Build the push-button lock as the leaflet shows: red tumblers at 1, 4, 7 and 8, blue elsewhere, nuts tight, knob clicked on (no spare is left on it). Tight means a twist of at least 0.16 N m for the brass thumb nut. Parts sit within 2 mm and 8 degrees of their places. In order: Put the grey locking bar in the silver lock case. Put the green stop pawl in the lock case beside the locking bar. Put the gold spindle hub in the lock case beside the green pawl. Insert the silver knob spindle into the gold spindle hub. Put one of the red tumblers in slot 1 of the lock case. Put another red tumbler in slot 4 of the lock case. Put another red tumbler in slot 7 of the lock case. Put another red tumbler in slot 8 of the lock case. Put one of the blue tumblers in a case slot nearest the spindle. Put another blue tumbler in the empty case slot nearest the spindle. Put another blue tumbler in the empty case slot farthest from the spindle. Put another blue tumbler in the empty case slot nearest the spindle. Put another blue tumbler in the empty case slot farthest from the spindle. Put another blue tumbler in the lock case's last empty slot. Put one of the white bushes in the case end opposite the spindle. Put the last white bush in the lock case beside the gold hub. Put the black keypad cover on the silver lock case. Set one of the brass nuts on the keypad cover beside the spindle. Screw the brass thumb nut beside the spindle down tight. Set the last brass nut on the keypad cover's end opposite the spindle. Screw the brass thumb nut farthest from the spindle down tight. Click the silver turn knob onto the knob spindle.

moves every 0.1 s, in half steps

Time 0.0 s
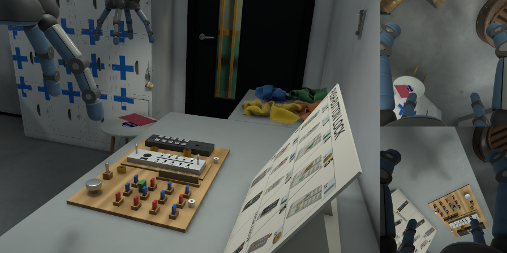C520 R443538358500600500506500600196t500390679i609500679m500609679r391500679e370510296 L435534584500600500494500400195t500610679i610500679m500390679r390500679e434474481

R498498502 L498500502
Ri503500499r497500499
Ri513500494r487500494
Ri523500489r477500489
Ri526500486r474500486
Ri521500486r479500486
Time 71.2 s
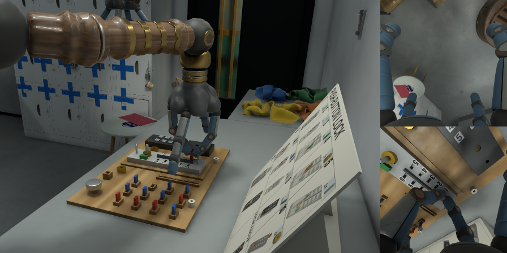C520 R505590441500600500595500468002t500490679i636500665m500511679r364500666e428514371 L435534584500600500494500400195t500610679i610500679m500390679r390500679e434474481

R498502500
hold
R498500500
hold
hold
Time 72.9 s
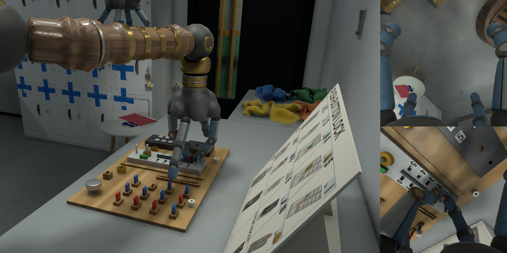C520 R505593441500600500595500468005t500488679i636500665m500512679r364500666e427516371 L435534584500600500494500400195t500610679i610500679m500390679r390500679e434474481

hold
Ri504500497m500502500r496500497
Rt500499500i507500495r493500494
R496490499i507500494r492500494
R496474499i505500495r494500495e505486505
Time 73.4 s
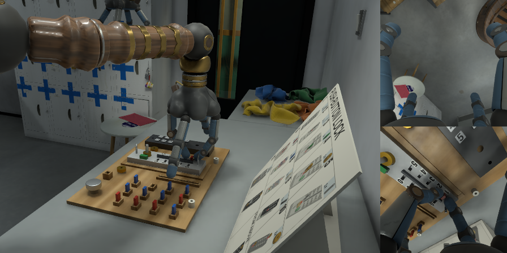C520 R505592441500600500595500468010t500486679i642500661m500515679r357500660e427515371 L435534584500600500494500400195t500610679i610500679m500390679r390500679e434474481

R495452493i504500497r496500497e505474495
R489428484e503466482
R478424465r499500499e495470460
R464434442e485478436
R453458422e474494420
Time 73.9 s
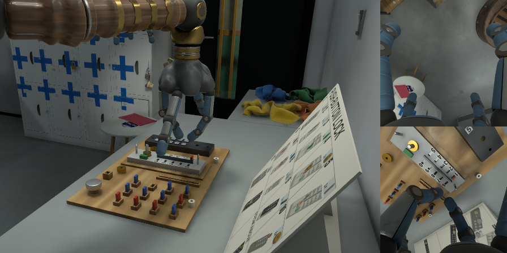C520 R499575432501600500595499468010t500485679i646500658m500515679r355500658e426508360 L435534584500600500494500400195t500610679i610500679m500390679r390500679e434474481

R447478411e465502412
R444494408e459508413
R444500408e455512416
R445504410e452516422
R445512412e449514425
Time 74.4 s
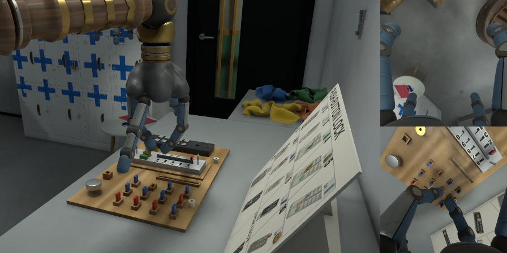C520 R485574408501600500595499468010t500485679i646500658m500515679r354500658e413509335 L435534584500600500494500400195t500610679i610500679m500390679r390500679e434474481

R450530419
R456554431
R469572449
R483576472500498502500e479538490
R492564490
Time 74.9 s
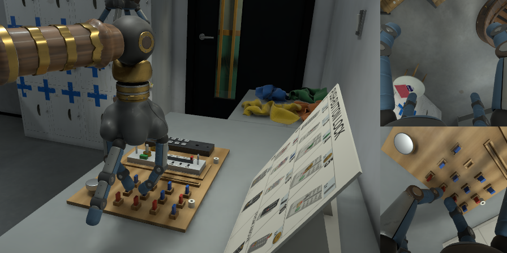C520 R476591394500600500595500469010t500485679i646500658m500515679r354500658e401518322 L435534584500600500494500400195t500610679i610500679m500390679r390500679e434474481

R496542499
R498522502
hold
hold
R498498500
hold
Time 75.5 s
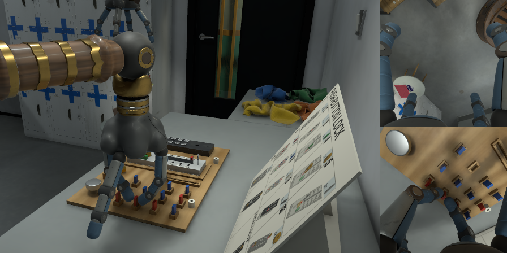C520 R476595394500600500595500469010t500485679i646500658m500515679r354500658e400521322 L435534584500600500494500400195t500610679i610500679m500390679r390500679e434474481

Rt500505500m500495500
hold
Rt500505500m500494500
Rt500504500
Rt500503498i498500502m500496497r502500502
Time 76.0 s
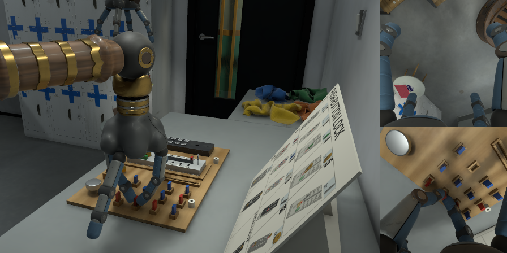C520 R476595394500600500595500469002t500490680i646500658m500511680r354500658e400521322 L435534584500600500494500400195t500610679i610500679m500390679r390500679e434474481

Ri496500503r505500504
Ri496500503
Ri496500503r504500503
Rt500502499i495500504r505500504
hold
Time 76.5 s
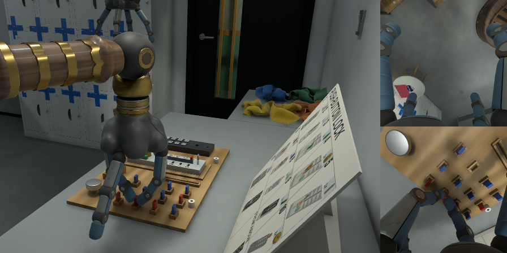C520 R476595394500600500595500469002t500490679i639500663m500511679r361500664e400522322 L435534584500600500494500400195t500610679i610500679m500390679r390500679e434474481

hold
R498498502i498500502r502500501
hold
hold
R499480504i501500499
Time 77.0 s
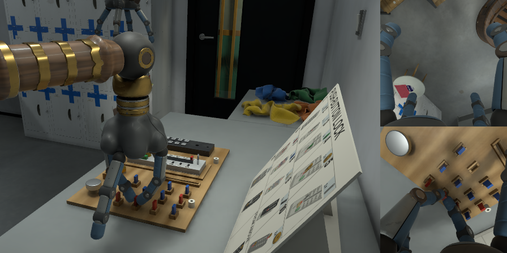C520 R476595394500600500595500469002t500490679i636500666m500511679r365500666e400522322 L435534584500600500494500400195t500610679i610500679m500390679r390500679e434474481

R501462508
R506452534e529472522
R513454563i499500500
R522472590
R526492602e558496580
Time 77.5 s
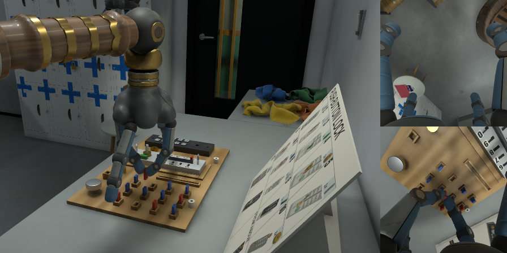C520 R480586409500600500595500469002t500490679i636500665m500511679r364500665e408517330 L435534584500600500494500400195t500610679i610500679m500390679r390500679e434474481

R527498607e557496586
R525498606e553496589
R525498606500498498500e548498592
R525496604e542498593
R521502593e535500588
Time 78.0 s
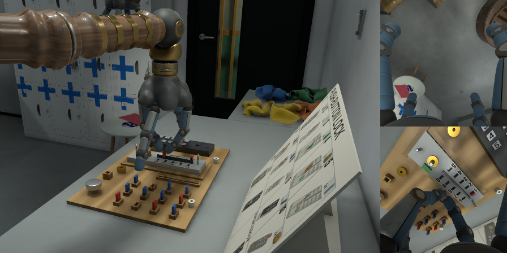C520 R488586438499600500595501469002t500490679i636500665m500511679r364500665e422515354 L435534584500600500494500400195t500610679i610500679m500390679r390500679e434474481

R517510574e523502571
R509516540e512508543
R502518513e503510517
R498512498
hold
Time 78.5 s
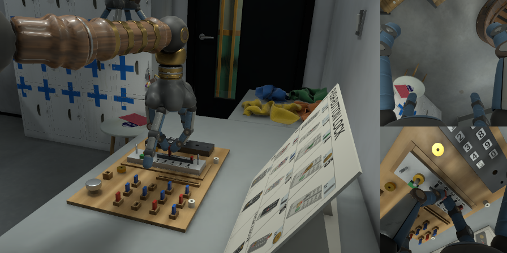C520 R490590446500600500595500469002t500490679i636500665m500511679r364500665e425516364 L435534584500600500494500400195t500610679i610500679m500390679r390500679e434474481

hold
hold
hold
R496500499
hold
R496502499
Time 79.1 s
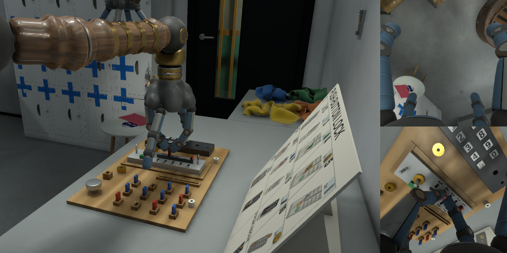C520 R490590446500600500595500469002t500490679i636500665m500511679r364500665e425516364 L435534584500600500494500400195t500610679i610500679m500390679r390500679e434474481

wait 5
R496498497
hold
hold
hold
R498500500
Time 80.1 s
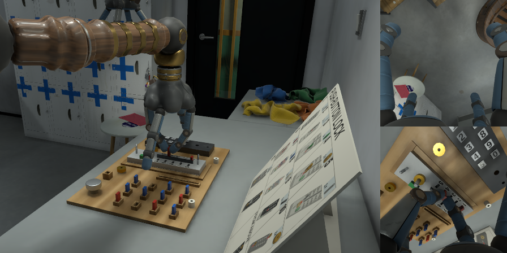C520 R490590446500600500595500469002t500490679i636500665m500511679r364500665e425517364 L435534584500600500494500400195t500610679i610500679m500390679r390500679e434474481

hold
R498502498
R498502498
hold
Rt500503498i500500501m500497499
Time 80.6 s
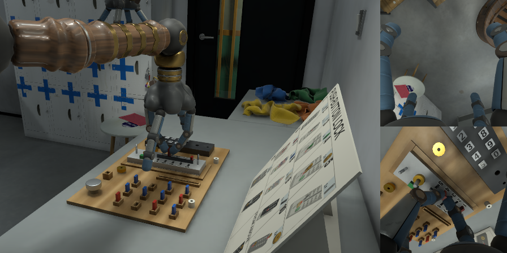C520 R490591446500600500595500469002t500490679i636500665m500511679r364500665e425517364 L435534584500600500494500400195t500610679i610500679m500390679r390500679e434474481

hold
hold
R498506500t500502499i501500499
R498514500i503500498
hold
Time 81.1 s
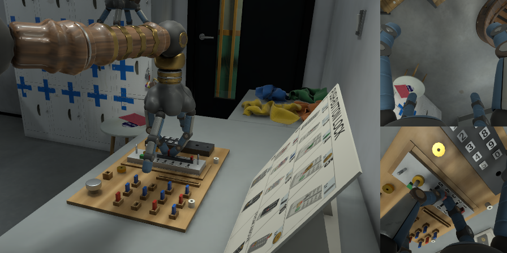C520 R490593446500600500595500469002t500490679i637500665m500511679r364500665e425518364 L435534584500600500494500400195t500610679i610500679m500390679r390500679e434474481

Ri500500499
Ri500500499
Ri499500501
Rt500502499i499500501m500498499
Rt500501500i498500501m500499500
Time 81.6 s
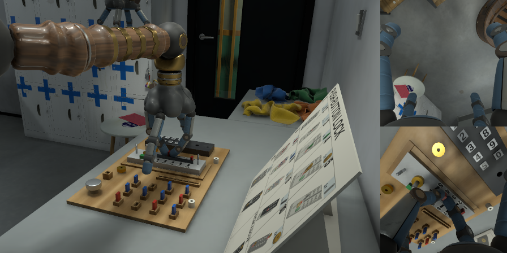C520 R490593446500600500595500469002t500490679i638500664m500511679r364500665e425518364 L435534584500600500494500400195t500610679i610500679m500390679r390500679e434474481

Rt500499500i499500500m500501500
Rt500499500m500501500
Rt500498500m500502500
Rt500497500m500503500
Ri502500499r498500499
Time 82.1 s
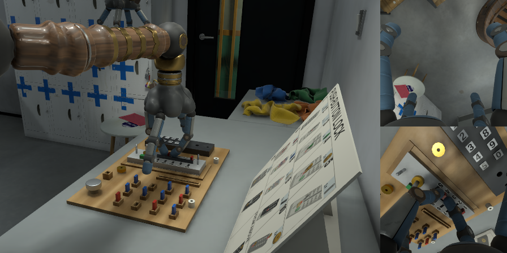C520 R490593446500600500595500469007t500487679i637500664m500514680r364500665e425518364 L435534584500600500494500400195t500610679i610500679m500390679r390500679e434474481

Ri505500496r494500496
Ri506500495r493500494
R497486493i506500496r494500495
R497474481i504500497m500500499r495500496
R495476450
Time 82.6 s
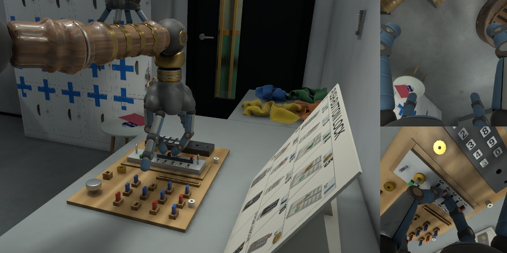C520 R490590444500600500595500469010t500486679i645500658m500515679r355500659e425517362 L435534584500600500494500400195t500610679i610500679m500390679r390500679e434474481

R493488419i501500499r499500499e479496439
R490498399e473498428
R492498393e467502427
R492498393r499500499e464504430
R492498393500502502500e461504434
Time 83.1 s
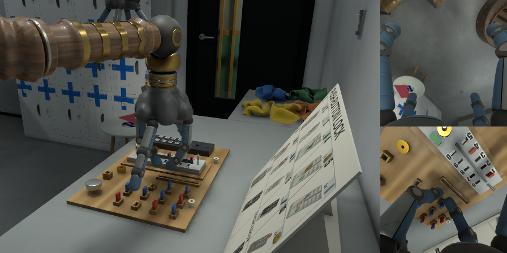C520 R488589418501600500595499470010t500486679i646500658m500515679r355500658e416517342 L435534584500600500494500400195t500610679i610500679m500390679r390500679e434474481

R492500393e461502438
R491502397e464500444
R492510411e466504455
R495520430e475510471
R497526461e486512487
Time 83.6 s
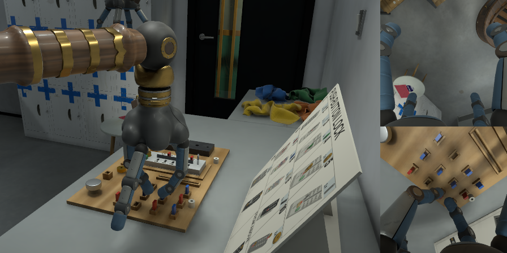C520 R486592392500600501595500469010t500486679i646500657m500515679r354500658e405518326 L435534584500600500494500400195t500610679i610500679m500390679r390500679e434474481

R498526489
R498514502
hold
hold
hold
Rt500503500m500498500
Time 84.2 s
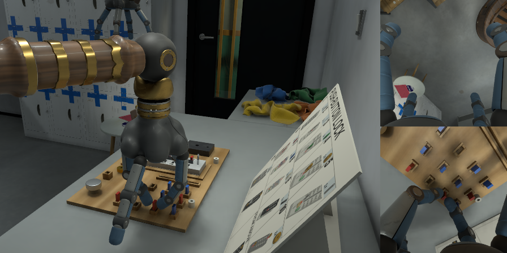C520 R486595391500600500595500469010t500486679i646500657m500515679r354500658e404520326 L435534584500600500494500400195t500610679i610500679m500390679r390500679e434474481

Rt500505500m500496500
Rt500506500m500495500
Rt500506500m500495500
Rt500502499m500498499
Rt500502498i497500503m500496497r503500503
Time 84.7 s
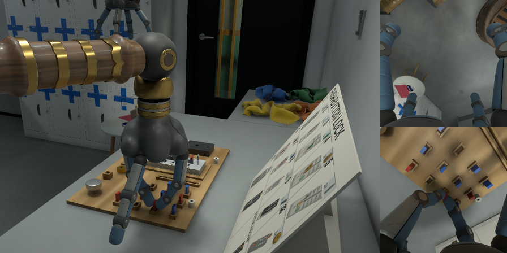C520 R486595391500600500595500469002t500491680i646500657m500512680r354500658e404520326 L435534584500600500494500400195t500610679i610500679m500390679r390500679e434474481

Ri495500505r506500505
Ri493500506r507500506
Ri496500504m500497498
Rr504500503
Ri498500501r503500502
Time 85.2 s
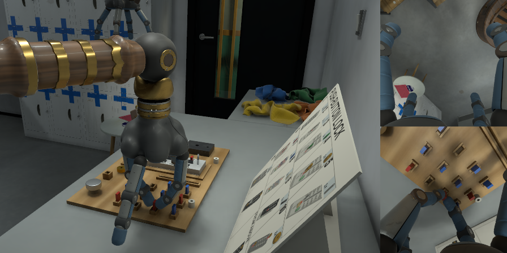C520 R486595391500600500595500469002t500491679i640500663m500512679r362500664e404520326 L435534584500600500494500400195t500610679i610500679m500390679r390500679e434475481

hold
R500498502
Ri498500501r501500501
hold
R498498502
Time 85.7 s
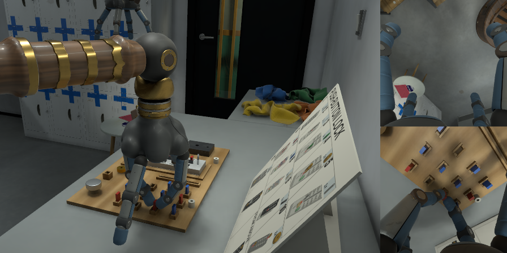C520 R486595391500600500595500469002t500491679i636500665m500512679r364500666e404520326 L435534584500600500494500400195t500610679i610500679m500390679r390500679e434474481

hold
R498490502
R498476502
R501464514
R507458538
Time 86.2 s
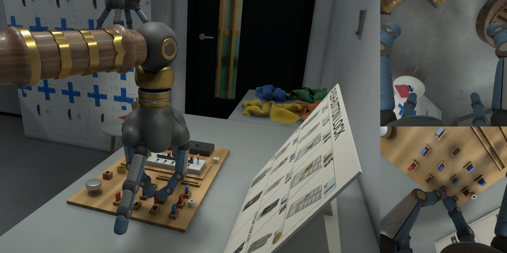C520 R487590393500600500595500469002t500491679i635500665m500512679r364500666e405518326 L435534584500600500494500400195t500610679i610500679m500390679r390500679e434474481

R514466566e538484546
R519484585e547488564
R523496596e549494574
R522498598e548496580
R522498598e544496581
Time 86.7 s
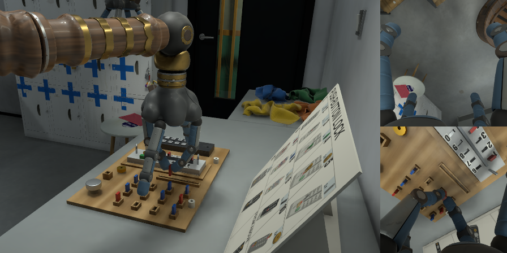C520 R493587417499600500595501469002t500491679i635500665m500512679r364500666e417515343 L436534584500600500494500400195t500610679i610500679m500390679r390500679e434474481

R521496595e540498583
R518498587500498498500e534500580
R517502572e526502570
R511508551e515504550
R502514523
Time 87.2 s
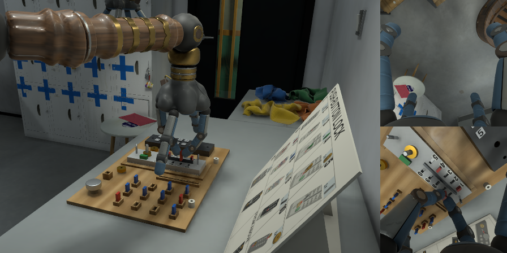C520 R498588436499600499595501469002t500491679i635500665m500512679r364500666e425514361 L435534584500600500494500400195t500610679i610500679m500390679r390500679e434474481

R499512504
hold
hold
hold
hold
R496498499
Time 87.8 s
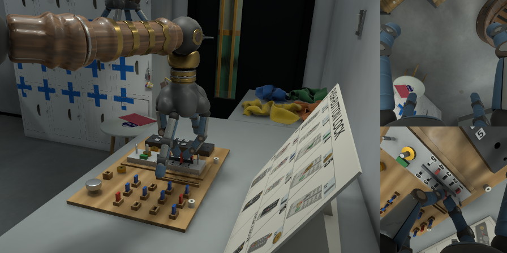C520 R498590436500600500595500469002t500491679i635500665m500512679r364500666e425515362 L435534584500600500494500400195t500610679i610500679m500390679r390500679e434474481

R494500499
R494502499
R494502499
hold
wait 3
R498500500
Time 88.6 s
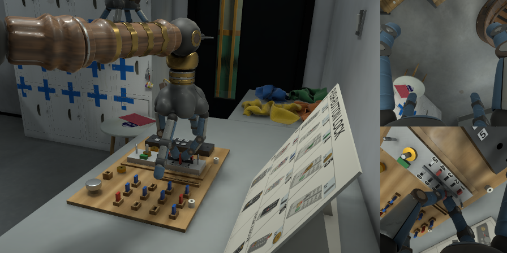C520 R497590436500600500595500469002t500491679i635500665m500512679r364500666e425516361 L435534584500600500494500400195t500610679i610500679m500390679r390500679e434474481

R498502500
hold
R498500500
hold
hold
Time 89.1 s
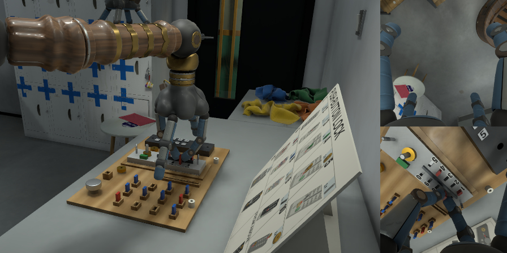C520 R497591436500600500595500469002t500491679i635500665m500512679r364500666e425516361 L435534584500600500494500400195t500610679i610500679m500390679r390500679e434474481

hold
hold
R496500497
hold
R496502497
R498500500
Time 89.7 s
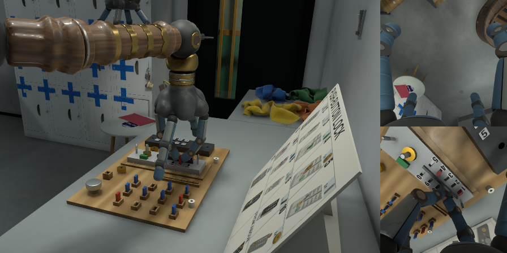C520 R497591436500600500595500469002t500491679i635500665m500512679r364500666e424516361 L435534584500600500494500400195t500610679i610500679m500390679r390500679e434474481

hold
hold
hold
R496506499t500503498m500498499
R496512499
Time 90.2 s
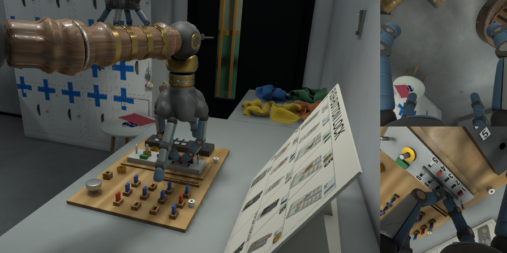C520 R497593436500600500595500469002t500491679i635500665m500512679r364500666e424517361 L435534584500600500494500400195t500610679i610500679m500390679r390500679e434474481

R498508500
R498502500
hold
hold
Rt500502499m500498499
Rt500501500m500499500
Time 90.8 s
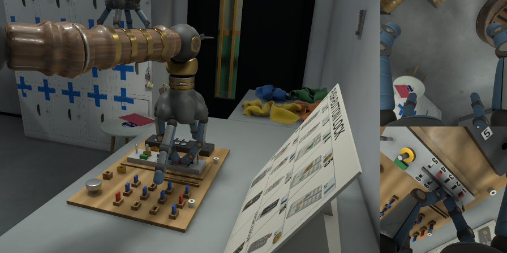C520 R497593436500600500595500469002t500491679i635500665m500512679r364500666e424517361 L435534584500600500494500400195t500610679i610500679m500390679r390500679e434474481

Rt500499500m500501500
Rt500499500m500501500
Rt500498500m500502500
Rt500498500m500503500
Rm500502500
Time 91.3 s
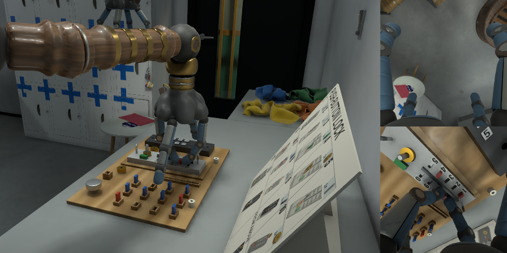C520 R497593436500600500595500469006t500489679i635500665m500515679r364500666e424517361 L435534584500600500494500400195t500610679i610500679m500390679r390500679e434474481

Rm500501500
R498496500m500499500
R496484497
R490474490t500498500i504500497r496500497
R472478466i507500495r493500494e489490461
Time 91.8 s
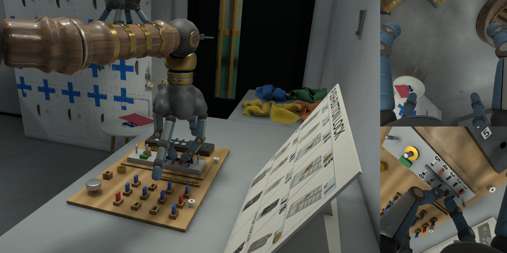C520 R496590435500600500595500469008t500487679i637500664m500515679r363500665e424516360 L435534584500600500494500400195t500610679i610500679m500390679r390500679e434474481

R454488443t500498500i508500494r492500493
R443494426i506500495r494500495
R437498421i504500497r496500497
R435500421r498500498e450512417
R435500421500502502500i501500499r499500499e450506421
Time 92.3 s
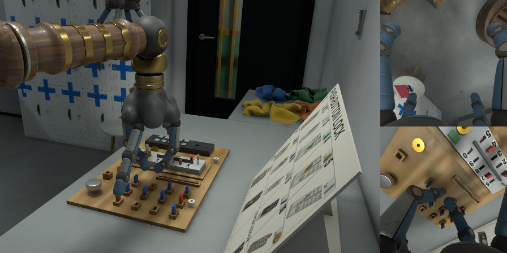C520 R480589415501600500595499469010t500486679i646500657m500515679r355500658e413518338 L435534584500600500494500400195t500610679i610500679m500390679r390500679e434474481

R435500421e447504425
R437502423
R447510435i504500496
R460520452i505500496
R478524474
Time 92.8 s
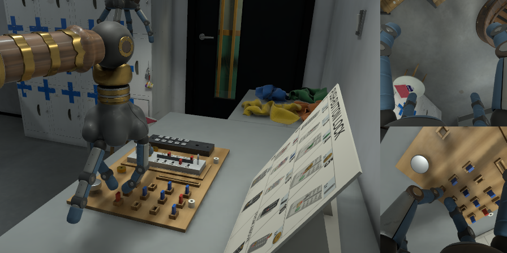C520 R466592398501600500595499469009t500486679i645500659m500515679r354500657e398521320 L435534584500600500494500400195t500610679i610500679m500390679r390500679e434474481

R491522492i503500497
R498512500i500500499
hold
R498498502
Ri501500500
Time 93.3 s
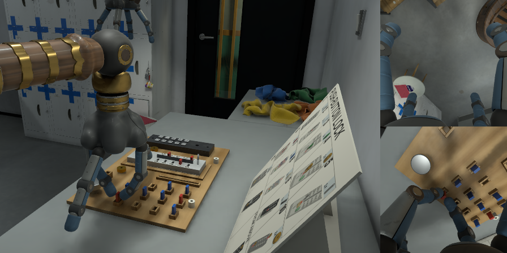C520 R466595398500600500595500469009t500486679i645500657m500515679r354500657e397523319 L435534584500600500494500400195t500610679i610500679m500390679r390500679e434474481

Rt500503500m500497500
Rt500505500m500495500
Rt500505500m500495500
Rt500505500m500494500
Rt500502499i499500501m500497498r501500501
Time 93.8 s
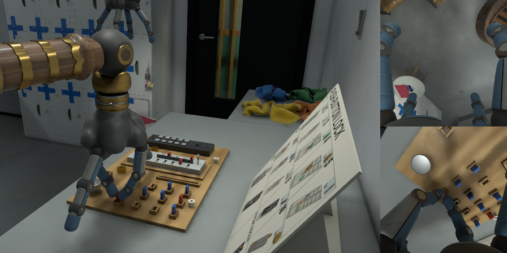C520 R466595398500600500595500469002t500490680i646500657m500511681r354500657e397523320 L435534584500600500494500400195t500610679i610500679m500390679r390500679e434474481

Ri498500502m500497497r504500503
Ri497500503r505500504
Rr505500504
hold
hold
R498482500
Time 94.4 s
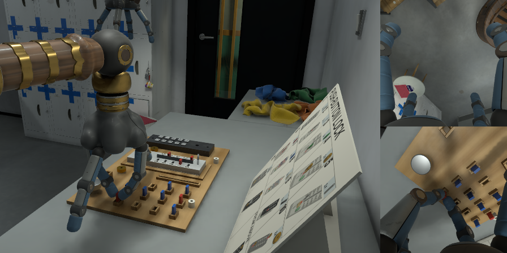C520 R466595398500600500595500469002t500490679i643500660m500512679r360500662e397523320 L435534584500600500494500400195t500610679i610500679m500390679r390500679e434474481

R501468504i499500501r501500501e510482502
R514460523e527476519
R526462548e543482541
R540474567e556486559
R550490579e563488575
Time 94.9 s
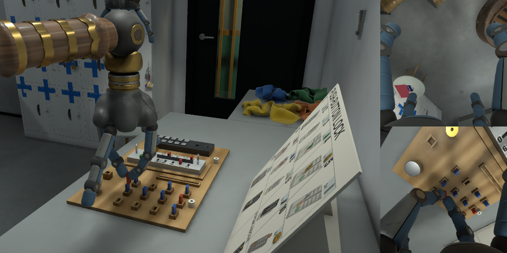C520 R472586406500600500595500468002t500490679i642500661m500511679r361500663e405518326 L435534584500600500494500400195t500610679i610500679m500390679r390500679e434475481

R553498585e560494582
R551498585e555496586
R552498583e551494587
R550498581e547494588
R545500574e538492580
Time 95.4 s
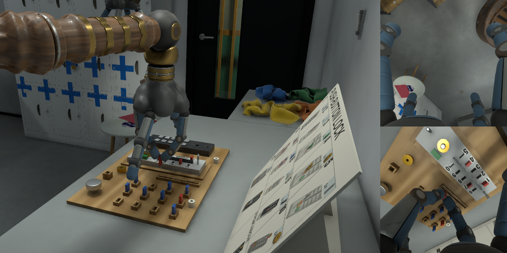C520 R487586429499600500595501468002t500490679i642500661m500511679r361500663e420515349 L435534584500600500494500400195t500610679i610500679m500390679r390500679e434474481

R538502560
R522508535
R508516514
R500512500
hold
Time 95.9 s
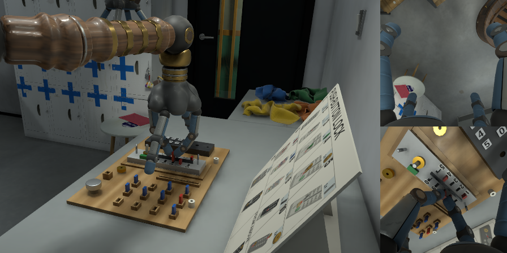C520 R493589438499600499595500468002t500490679i642500661m500511679r361500663e424516360 L435534584500600500494500400195t500610679i610500679m500390679r390500679e434474481

hold
hold
R498500500502500500500
R498502500506500503500
R498502498
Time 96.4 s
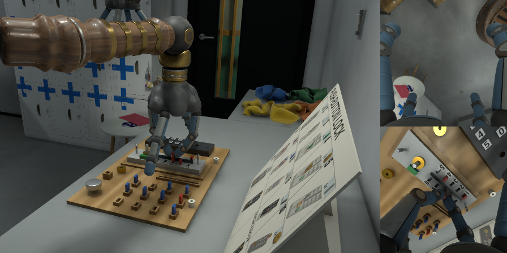C520 R493589438499600502595502469002t500490679i642500661m500511679r361500663e424516359 L435534584500600500494500400195t500610679i610500679m500390679r390500679e434474481

hold
hold
hold
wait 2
R496500499500500502500
hold
